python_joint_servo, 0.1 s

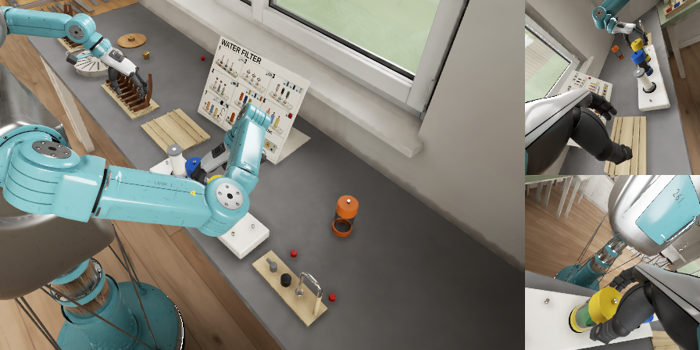R joints 58 32 -60 79 95 -103 -105, 408 -184 156, 0 0 -100, -85 53 1, 77, tips 15 1 124, 23 93 125, 6 93 125. L joints 73 73 -81 117 87 -47 -13, 422 253 234, 0 0 -100, -58 82 0, 62, tips 15 -8 125, 24 -85 126, 6 -85 126. Torso joints 384. Base. Camera 2 -773 948, 48 49 -73, 71 -70 0
right.servo_j([1.009, 0.564, -1.048, 1.380, 1.655, -1.803, -1.835])
right.gripper.move(0.077)
right.move_thumb(0.015, 0.001, 0.124)
right.move_index(0.023, 0.093, 0.125)
right.move_middle(0.006, 0.093, 0.125)
left.servo_j([1.277, 1.268, -1.406, 2.047, 1.525, -0.822, -0.235])
left.gripper.move(0.062)
left.move_thumb(0.015, -0.008, 0.125)
left.move_index(0.024, -0.085, 0.126)
left.move_middle(0.006, -0.085, 0.126)
torso.move(0.384)
base.move(0.000, 0.000, 0.000)

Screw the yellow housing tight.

right.servo_j([1.024, 0.558, -1.069, 1.373, 1.657, -1.812, -1.863])
left.servo_j([1.276, 1.268, -1.406, 2.047, 1.526, -0.821, -0.236])
left.move_index(0.024, -0.086, 0.126)
left.move_middle(0.006, -0.086, 0.126)
